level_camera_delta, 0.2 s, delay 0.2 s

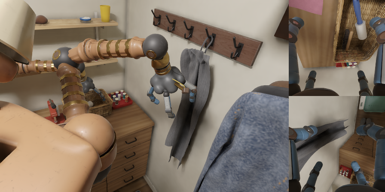R 164 440 652, 40 88 25, -91 34 26, 131, tips 0 -76 179, 75 0 179, 0 75 179, -76 0 178. L -330 759 1079, 8 96 26, -99 6 11, 195, tips 0 110 179, 110 0 179, 0 -110 179, -110 0 179. Camera 1002, 5 55 83, 100 -9 0

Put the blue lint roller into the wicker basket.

done
